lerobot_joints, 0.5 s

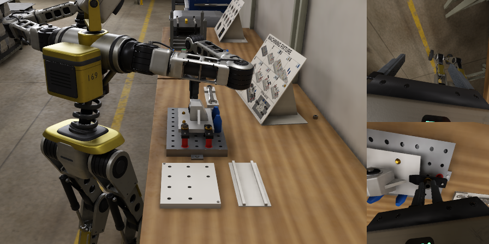R joints 70 72 -67 136 88 -97 -81, 305 -251 101, 0 0 -100, 59 81 0, 16. L joints 89 80 -70 126 101 -105 47, 322 322 181, 0 0 -100, 0 -100 0, 110. Torso joints 430. Base. Camera -1047 -1031 690, 78 48 -41, 53 -85 2
{"right_j1.pos": 70.2, "right_j2.pos": 71.6, "right_j3.pos": -67.1, "right_j4.pos": 136.2, "right_j5.pos": 88.5, "right_j6.pos": -97.0, "right_j7.pos": -80.6, "right_grip.pos": 15, "left_j1.pos": 89.3, "left_j2.pos": 79.9, "left_j3.pos": -70.3, "left_j4.pos": 125.8, "left_j5.pos": 101.3, "left_j6.pos": -105.4, "left_j7.pos": 47.5, "left_grip.pos": 100, "t1.pos": 430.4, "forward.pos": 0.0, "left.pos": 0.0, "turn_left.pos": 0.0}

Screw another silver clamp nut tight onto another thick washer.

{"right_j1.pos": 70.1, "right_j2.pos": 71.6, "right_j3.pos": -67.5, "right_j4.pos": 136.1, "right_j5.pos": 88.2, "right_j6.pos": -96.8, "right_j7.pos": -13.1, "right_grip.pos": 0, "left_j1.pos": 89.3, "left_j2.pos": 79.8, "left_j3.pos": -70.4, "left_j4.pos": 125.9, "left_j5.pos": 101.2, "left_j6.pos": -105.4, "left_j7.pos": 47.5, "left_grip.pos": 100, "t1.pos": 431.0, "forward.pos": -0.1, "left.pos": 0.0, "turn_left.pos": 0.0}
